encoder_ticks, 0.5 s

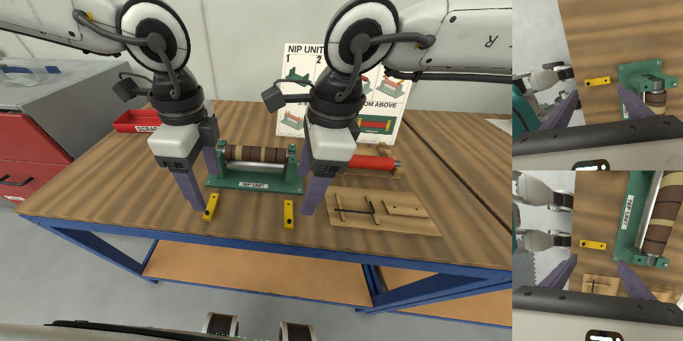R joints 116 27 -98 108 -67 87 -11, 386 -73 87, 0 0 -100, 100 -2 0, 91. L joints 140 31 -126 116 -53 71 153, 373 138 87, 0 0 -100, 100 -2 0, 88. Torso joints 206. Base. Head 6 46. Camera 150 8 376, 69 7 -72, 10 -100 0
3365,2357,937,3273,1287,3040,1926,91,3645,2404,616,3365,1447,2854,3790,88,206,0,0,2048,2112,2568

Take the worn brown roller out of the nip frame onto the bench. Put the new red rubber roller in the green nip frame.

3341,2466,924,3152,1245,3109,1710,75,3643,2329,678,3184,1524,2966,3728,79,205,0,0,2048,2112,2568
